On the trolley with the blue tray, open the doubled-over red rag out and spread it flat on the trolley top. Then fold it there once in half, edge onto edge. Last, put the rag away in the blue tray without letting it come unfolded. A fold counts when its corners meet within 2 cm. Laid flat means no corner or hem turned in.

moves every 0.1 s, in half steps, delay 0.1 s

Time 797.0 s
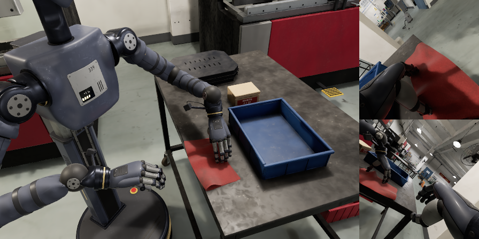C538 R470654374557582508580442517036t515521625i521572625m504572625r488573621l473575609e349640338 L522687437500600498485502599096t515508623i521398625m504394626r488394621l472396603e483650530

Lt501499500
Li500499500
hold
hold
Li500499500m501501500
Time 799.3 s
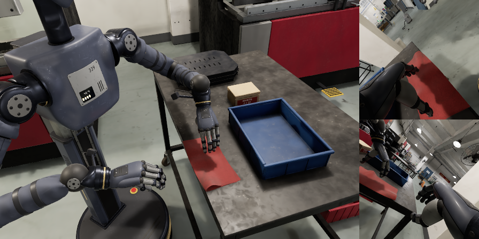C538 R471654374557582508580443517036t515521625i521572625m504572625r488573621l473575609e349640338 L511676441500600499484501599096t515511623i521395625m504395625r488394621l472396603e481647537

L476526501500486500500t500488501r500512500
L480526501t500490500i500504500m500510500r500505500l500505503
L489524500500498500500t500497500i500501500r500504500l501503502
L498522499t500498500i500502500m500501500
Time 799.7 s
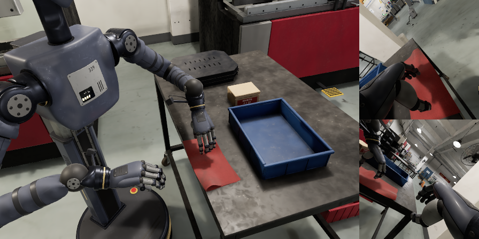C538 R470654374557582508580443517036t515521625i521572625m504572625r488573621l473575609e349640338 L506681441500600499475501597076t515498625i521407626m504407625r488405621l472405607e476649538

L500520500t500493501i500506500m500502500
L500514500t500499500i500499500m500501500
L500510500i500498500
L500510500m500499500
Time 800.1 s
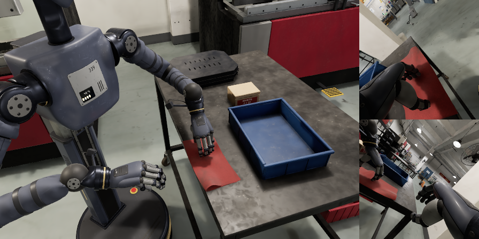C538 R470654374557582508580443517036t515521625i521572625m504572625r488573621l473575609e349640338 L506685441500600499475501597071t515495625i521410626m504409625r488408621l473408608e475650538

hold
hold
Li500499500m500501500r500503500l499501500
Lt500496500i500502500m500502500r500505500l500503501
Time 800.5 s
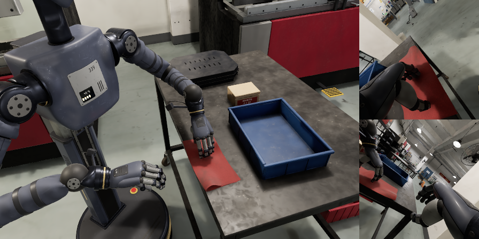C538 R470654374557582508580443517036t515521625i521572625m504572625r488573621l473575609e349640338 L506686441500600499475501597074t515497625i521408626m504408625r488408621l473408608e474650538

L500502500t500492500i500504500m500503500
L500508500t500501500i500501500m500499500r500497500l499495498
L500512500i500499500r500496500
L500498500m500498500
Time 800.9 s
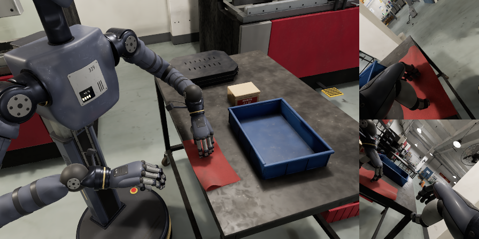C538 R470654374557582508580443517036t515521625i521572625m504572625r488573621l473575609e349640338 L507687441500600499475501597068t515493625i521410626m504410625r488410622l473411609e474651538

Lt500505500
hold
Lt500501500
hold
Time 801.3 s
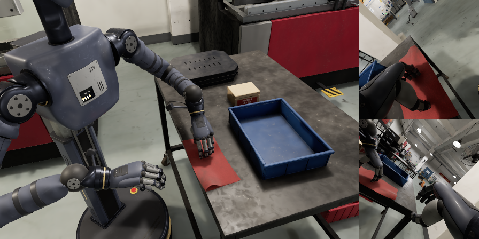C538 R471655374557582508580443517036t515521625i521572625m504572625r488573621l473575609e349640338 L507686441500600499475501597075t515499625i521409626m504409625r488409621l473410609e474650538

hold
hold
L499506502t500499500
L497510501
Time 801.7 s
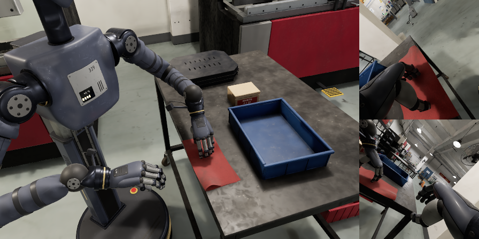C538 R471654374557582508580443517036t515521625i521572625m504572625r488573621l473575609e349640338 L507687441500600499475501597074t515498625i521409626m504409625r488409621l473410609e474650538

L497512501
L500514500
L500512500t501499500
L499510502498500499500
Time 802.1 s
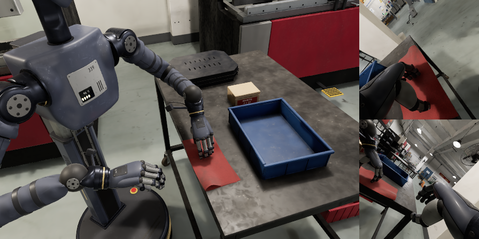C538 R470654374557582508580442517036t515521625i521572625m504572625r488573621l473575609e349640338 L506687441500600499475501597075t514499624i521409626m504409625r488409621l473410609e474651538

hold
Lt501498500
hold
Lt501498500m501500500
L499510502499500502500t501493500i500503500m500505500r500505500l500504500
L501510503
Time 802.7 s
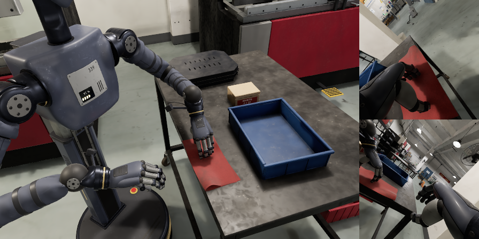C538 R470654374557582508580442517036t515521625i521572625m504572625r488573621l473575609e349640338 L506687441501600499475501597074t514498624i521410626m504409625r488409621l473411609e474651538

Li500504499m500505500r500505500l500503500
L502510501499500502500t501493501i500504500m500505501r500505500l499499499
Lt500493501i500505500m500505500r500505500l499497498
Li500506500m500505500r500505500l499497498
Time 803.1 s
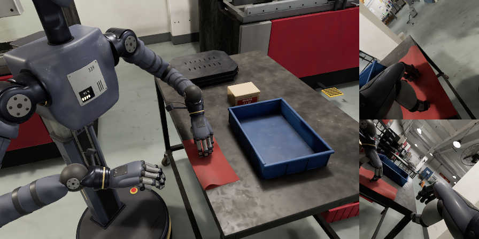C538 R470654374557582508580442517036t515521625i521572625m504572625r488573621l473575609e349640338 L507687441500600499475501597066t515495624i521415625m504414625r488416621l473418611e474650538

L499510502m500505500r500505500l499492498
Li500505500m500505500r500505500
Li500505500m500505500r500505500
Li500505500m500505500r500505500
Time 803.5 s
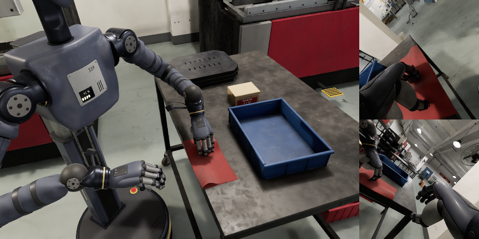C538 R470654374557582508580442517036t515521625i521572625m504572625r488573621l473575609e349640338 L506687441500600499475501597060t514495624i521421625m504419625r488422621l472410609e474650538

Lt501499500i500505500m500505500r500505500
Li500505500m500505500r500505500
Li500505500m500505500r500505500
Li500505500m500505500r500505500
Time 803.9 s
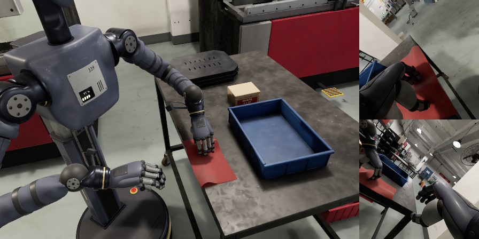C538 R470654374557582508580442517036t515521625i521572625m504572625r488573621l473575609e349640338 L507687441500600499475501597056t515496624i521426625m504423625r488429621l472410609e474650538

Li500505500m500505500r500505500
Li500505500m500505500r500505500
Li500506500m500505500r500505500
L499512502i500507499m500505500r500505500
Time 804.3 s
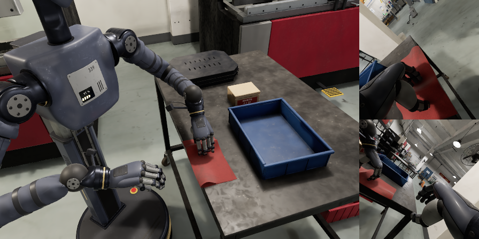C538 R470654374557582508580442517036t515521625i521572625m504572625r488573621l473575609e349640338 L507687441500600499475501597053t515496624i521428626m504429625r488435622l472410609e474650538

Li500502499m500505500r500505500
Lm500505500r500505500
L499510504m500505500r500505500
Lm500505500r500505500
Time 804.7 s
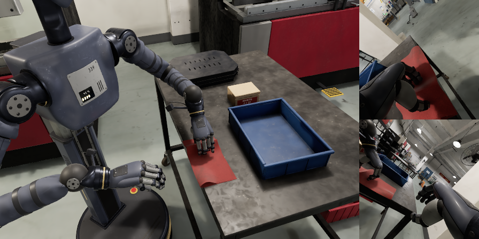C538 R470654374557582508580442517036t515521625i521572625m504572625r488573621l473575609e349640338 L507687441500600499475501597049t515496624i521430625m504434625r488441622l472410609e474650538

Li500499500m500505500r500505500
Lt500495500m500501499r499500500
Lt501485500i500505499m500503499r500494500
L499510502497500501500t502475498i499511498m500505498l500501500
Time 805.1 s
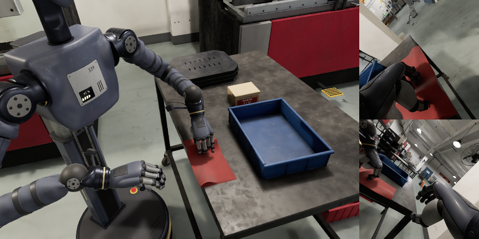C538 R470654374557582508580442517036t515521625i521572625m504572625r488573621l473575609e349640338 L506687441500600499475501597047t514495624i521429625m504436625r487443622l472410609e474650538

Lt502469497i499514497m500507498
Lt503472495i500513497m500508498r500502500
Lt502480496i500511498m501509499r500507500l500502500
Lt501488497i500509498m501509499r500508500
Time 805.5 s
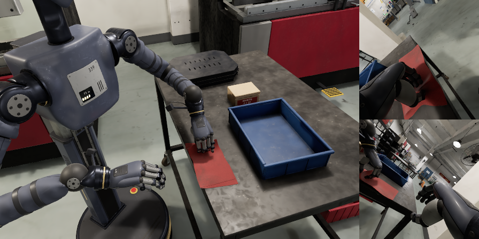C538 R470654374557582508580443517036t515521625i521572625m504572625r488573621l473575609e349640338 L507687441500600498475502597005t516465621i521445622m504446623r488441622l472412609e474650539

Lt501491498i500508499m500508500r500508500
L499506502t501490497i500509498m500508499r500507500l500502500
L499508502t501489497i499509498m500507499
Lt501487495i499510497m501507498r500504500
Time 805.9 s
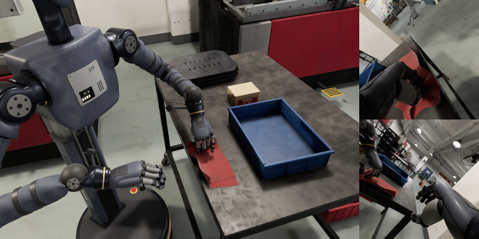C538 R470654374557582508580442517036t515521625i521572625m504572625r488573621l473575609e349640338 L507687441500600497475503597001t517465622i521448623m504451624r488450622l472415609e474650539

Lt501485495i499511497m501508498l500502500
Lt501484495m500508498
L499512504t501483494i499512496
Lt501482494m500508497l500502500
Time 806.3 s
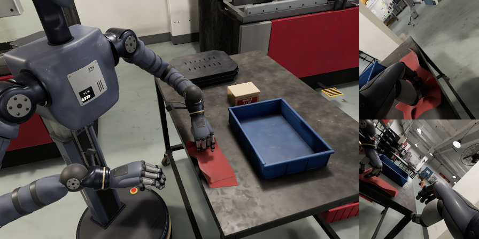C538 R470654374557582508580442517036t515521625i521572625m504572625r488573621l473575609e349640338 L506687440500600497475503597000t517467622i520450624m503454625r488453622l472417609e474650539

Lt501480493i499513495
hold
Lt501482494i500511496m501504498r499499500
L500514506504502501500t499497499i502495501m500489502r499490502l500496500
L501514509504502500500t498521503i502475503m499470503r498464503l500490499
Lt498535502i501456500m499452501r500460501l501489498
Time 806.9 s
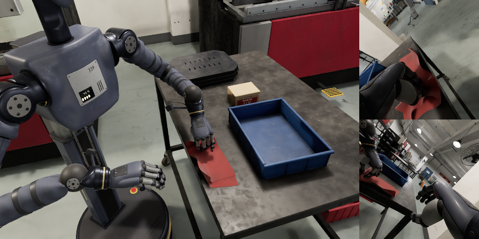C538 R470654374557582508580442517036t515521625i521572625m504572625r488573621l473575609e349640338 L506687441500600498475502597002t517466622i520448625m503450625r487447623l472416609e474650539

Lt498538500i500456499m501457499r499466498l500493498
L499516502504500501500t500535497i500463495m502468496r501486497l501497499
Lt501528496i500487498m502484497r501491498l500498499
L501512503t502517496i500500501m500498500
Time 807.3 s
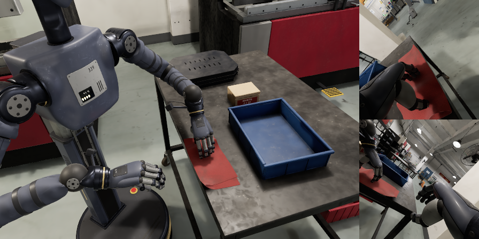C538 R470654374557582508580442517036t515521625i521572625m504572625r488573621l473575609e349640338 L506687441501600500475500597087t514503623i521400624m504402624r486408623l472406607e474650539

Li500506502m500502502l500498500
L499508504t501497501i500506501r500503499l500501501
Lt500484504i500507501m499504501r500505500l500503501
Lt500476505i500509501m499507501
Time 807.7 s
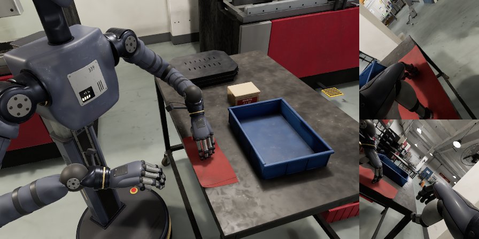C538 R470654374557582508580442517036t515521625i521572625m504572625r488573621l473575609e349640338 L506687441501600499475502597096t515513622i521404625m505400624r487406622l472405607e474650539

Lt501475503i500509501m500508501
L500508500t501481502i500506501
Lt501488501r500502500l500501501
L500508500t501494500i500501500r500503500l500502501
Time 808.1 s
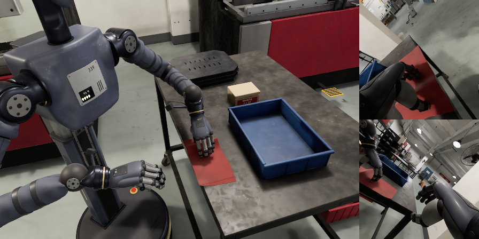C538 R470654374557582508580442517036t515521625i521572625m504572625r488573621l473575609e349640338 L506687442501600500475500597073t514497625i521411626m504407625r487409622l472408608e474650539

L500506500t501497500i500499499m500501500
Lt501499500
Lr500501500l500501500
Lr500502500
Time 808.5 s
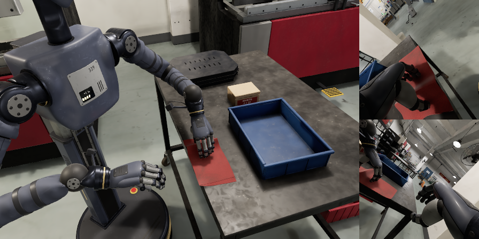C538 R470654374557582508580443517036t515521625i521572625m504572625r488573621l473575609e349640338 L506687441500600500475500597074t515498625i521411625m504407625r487412622l472410609e474650539

Lt501499500
Ll500501500
Li500499500
L500508500
Lt500499500
L499506502
hold
hold
L500508500
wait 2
Lt501499500
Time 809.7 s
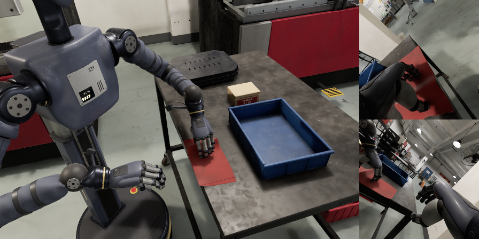C538 R470654374557582508580442517036t515521625i521572625m504572625r488573621l473575609e349640338 L506687441501600500475500597075t514499624i521410625m504408625r487414622l472412609e474650539

Lt501501500i500498500m500499500r500498500l500498500
L501506498499500502500t501505501i500493501m500494501r500491500l500492498
L501506496t501510500i500490500m500490500r500484500l500488495
L501506496t501510499i500490499m500490500r500485499l500489495
L501508496t500507498m500492499r500491499
L502506494t500505499m500494500
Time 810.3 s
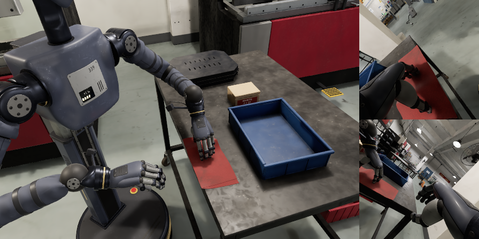C538 R470654374557582508580442517036t515521625i521572625m504572625r488573621l473575609e349640338 L507687440500600500475500597094t515508624i521398625m504399625r487398622l473401605e475651538

L500506494
L500506494m499495500
L501506496
Lt501500500
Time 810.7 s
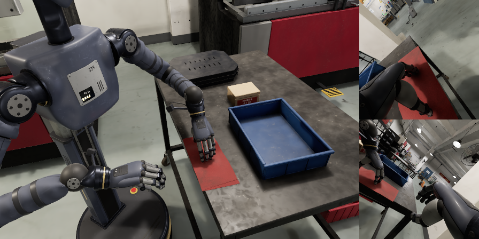C538 R470654374557582508580443517036t515521625i521572625m504572625r488573621l473575609e349640338 L507687439500600499475501597096t515511623i521397625m504397625r487396621l472399604e475651537

hold
hold
L500490500500498500500t501499500
L501472498
L507454488m500501500
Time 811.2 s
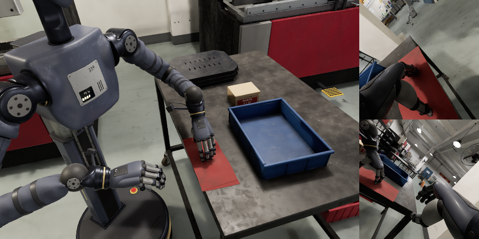C538 R470654374557582508580443517036t515521625i521572625m504572625r488573621l473575609e349640338 L507685439500600499474501597096t515510623i521397625m503393625r487396621l472399604e476651537

L514448475m501503500
L523460455
L531480441
L531500441m500501500
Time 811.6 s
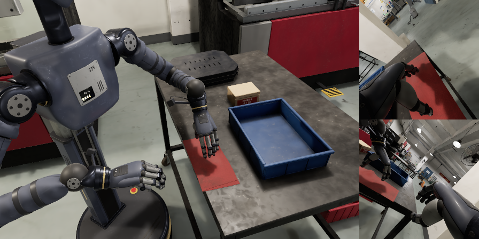C538 R470654374557582508580443517036t515521625i521572625m504572625r488573621l473575609e349640338 L511676432500600499474501597096t516510623i521397625m504396625r487396621l472399604e483652526

L526512450
L515510472
hold
L500500500
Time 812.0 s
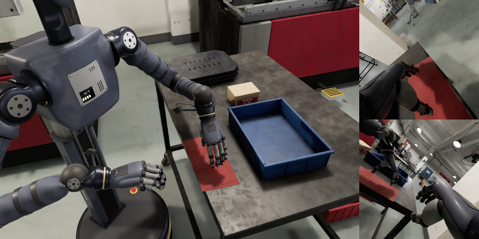C538 R471654374557582508580443517036t515521625i521572625m504572625r488573621l473575609e349640338 L516678423500600499474500597096t516510623i521397625m504396625r487396621l472399604e486654519

hold
L500504500
L500522500
L500538500498500499500
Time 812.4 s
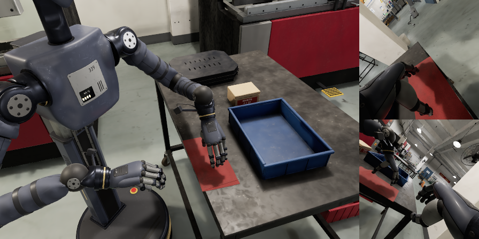C538 R470654374557582508580443517036t515521625i521572625m504572625r488573621l473575609e349640338 L516679423500600499474501597096t516510623i521397625m504396625r487396621l472399604e485654519

L499538502
L499528502
L500516500
hold
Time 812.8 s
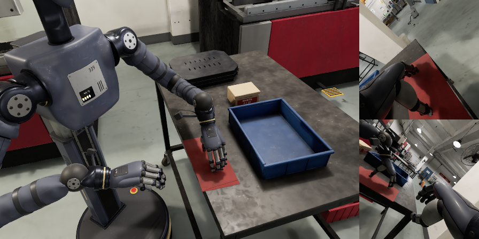C538 R470654374557582508580443517036t515521625i521572625m504572625r488573621l473575609e349640338 L516686424500600498474502597096t516510623i521397625m504396625r487396621l472399604e483655520

hold
hold
L500502500
L500506500502502501500
hold
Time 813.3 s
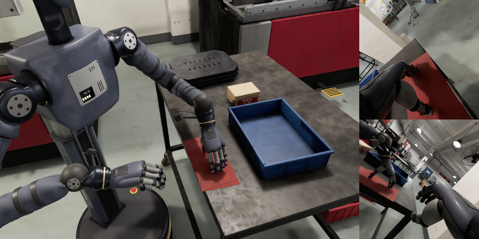C538 R470654374557582508580443517036t515521625i521572625m504572625r488573621l473575609e349640338 L516686423500600498475502597096t516510623i521397625m504396625r487396621l472399604e483656520

L500502500
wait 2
L499504502
L499504502501498498500
L497504501
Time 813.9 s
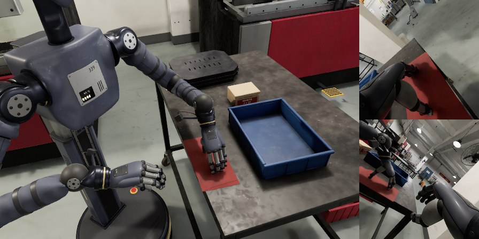C538 R470654374557582508580443517036t515521625i521572625m504572625r488573621l473575609e349640338 L516687424500600499475501597096t516510623i521397625m504396625r487396621l472399604e482656520

L498506499t499499501
L500506500m500501501
Lm500501501
hold
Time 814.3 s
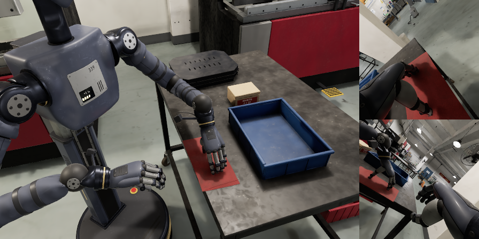C538 R470654374557582508580442517036t515521625i521572625m504572625r488573621l473575609e349640338 L515687423501600499474502597096t515510624i521397625m504396625r487396621l472399604e482656520

hold
L502506501501498503500
L504508501501492503500
L504508500501482503500
L505508498501476503500
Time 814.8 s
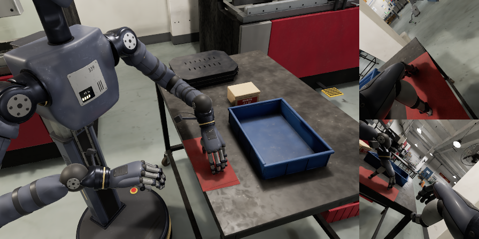C538 R470654374557582508580442517036t515521625i521572625m504572625r488573621l473575609e349640338 L516687423500600498468502595096t514510624i521397625m505396625r487396621l472399604e481657519

L508508497502470501500t501499500
L508506497502466501500
L508508497502464501500t502499500m498501500
L508508497502462501500t502499500
